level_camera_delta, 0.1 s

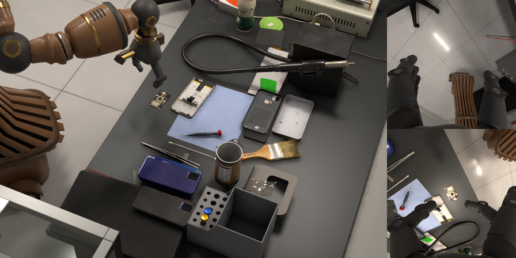R -99 1315 1261, 0 100 0, -65 -1 76, 53, tips 0 -39 137, 23 103 129, 0 32 131, -23 103 129. L -128 1246 2045, 0 100 0, 37 0 -93, 126, tips 0 76 145, 23 -74 147, 0 -74 147, -23 -74 147. Camera 1438, 2 77 63, 100 -2 0

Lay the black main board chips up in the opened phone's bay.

R507513502500492500498t500503495i500500500m500500500r500500500 L500500500
